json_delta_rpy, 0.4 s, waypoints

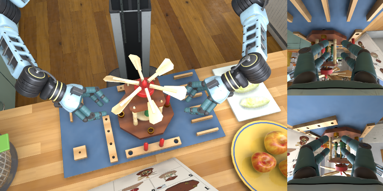R 543 -119 93, 10 75 -66, -99 13 0, 30, tips 19 -23 131, 19 23 131, -19 23 131, -19 -23 131. L 554 167 98, 11 -75 -65, 99 14 0, 30, tips 19 23 131, 19 -23 131, -19 -24 131, -19 24 131. Base. Camera 886 -4 738, -51 4 -86, 8 100 0

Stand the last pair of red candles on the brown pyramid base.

{"right": {"position": {"x": 22.6, "y": 4.9, "z": 0.7}, "rotation": {"roll": -0.1, "pitch": 0.1, "yaw": 4.1}, "middle": {"middle_x": 0.0, "middle_y": 0.4, "middle_z": -0.1}, "ring": {"ring_x": 0.0, "ring_y": 0.1, "ring_z": 0.0}}, "left": {"position": {"x": 0.2, "y": 0.0, "z": 0.1}, "rotation": {"roll": 0.1, "pitch": -0.1, "yaw": 0.0}, "thumb": {"thumb_x": 0.0, "thumb_y": 0.0, "thumb_z": -0.1}, "index": {"index_x": 0.0, "index_y": -0.4, "index_z": -0.1}, "middle": {"middle_x": 0.0, "middle_y": -0.1, "middle_z": -0.1}, "ring": {"ring_x": 0.0, "ring_y": 0.6, "ring_z": 0.3}}}
